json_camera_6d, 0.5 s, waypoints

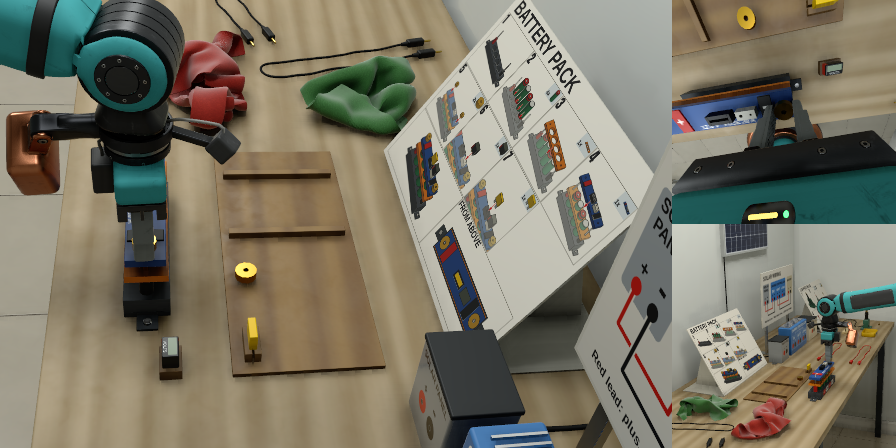R -206 16 884, -11 75 65, 22 66 -72, 25. Camera 719, 11 -75 -65
{"arm": {"position": [-0.206, 0.016, 0.884], "rotation": [0.970, -0.063, 0.234, 0.217, 0.657, -0.722], "gripper": 0.025}}

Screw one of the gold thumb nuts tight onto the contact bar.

{"arm": {"position": [-0.207, 0.017, 0.885], "rotation": [0.867, -0.248, 0.431, 0.485, 0.613, -0.624], "gripper": 0.036}}
